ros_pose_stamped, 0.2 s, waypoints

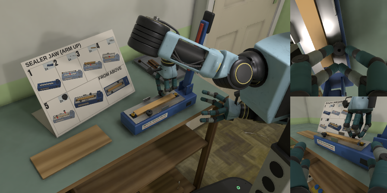R 206 196 92, 56 83 -2, 83 -56 1, 112, tips 19 -66 131, 19 66 131, -19 66 131, -19 -66 131. L 360 291 87, 0 0 -100, 100 4 0, 18, tips 19 18 131, 19 -16 130, -19 -6 127, -19 5 127. Base. Camera -430 750 757, 71 -33 -62, -39 -92 4
right_pose: {position: {x: 0.2056, y: 0.1961, z: 0.0924}, orientation: {x: -0.628, y: -0.337, z: -0.620, w: 0.328}}
right_gripper: {position: 0.1117}
right_thumb: {thumb_x: 0.0186, thumb_y: -0.0659, thumb_z: 0.1311}
right_index: {index_x: 0.0186, index_y: 0.0657, index_z: 0.1312}
right_middle: {middle_x: -0.0186, middle_y: 0.0657, middle_z: 0.1312}
right_ring: {ring_x: -0.0186, ring_y: -0.0658, ring_z: 0.1312}
left_pose: {position: {x: 0.3597, y: 0.2906, z: 0.0867}, orientation: {x: -0.694, y: -0.720, z: -0.001, w: 0.002}}
left_gripper: {position: 0.0181}
left_thumb: {thumb_x: 0.0187, thumb_y: 0.0182, thumb_z: 0.1305}
left_index: {index_x: 0.0186, index_y: -0.0161, index_z: 0.1304}
left_middle: {middle_x: -0.0186, middle_y: -0.0058, middle_z: 0.1272}
left_ring: {ring_x: -0.0186, ring_y: 0.0055, ring_z: 0.1272}
base: {forward: 0.0000, left: 0.0000, turn_left: 0.000}

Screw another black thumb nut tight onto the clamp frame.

right_pose: {position: {x: 0.2056, y: 0.1957, z: 0.0925}, orientation: {x: -0.627, y: -0.338, z: -0.620, w: 0.328}}
right_thumb: {thumb_x: 0.0186, thumb_y: -0.0658, thumb_z: 0.1312}
right_ring: {ring_x: -0.0186, ring_y: -0.0657, ring_z: 0.1312}
left_pose: {position: {x: 0.3533, y: 0.2904, z: 0.0860}, orientation: {x: -0.811, y: -0.585, z: 0.000, w: 0.001}}
left_gripper: {position: 0.0036}
left_thumb: {thumb_x: 0.0184, thumb_y: 0.0039, thumb_z: 0.1253}
left_index: {index_x: 0.0186, index_y: 0.0061, index_z: 0.1204}
left_middle: {middle_x: -0.0186, middle_y: 0.0050, middle_z: 0.1219}
left_ring: {ring_x: -0.0186, ring_y: -0.0053, ring_z: 0.1217}
base: {forward: -0.0001, left: 0.0000, turn_left: 0.000}
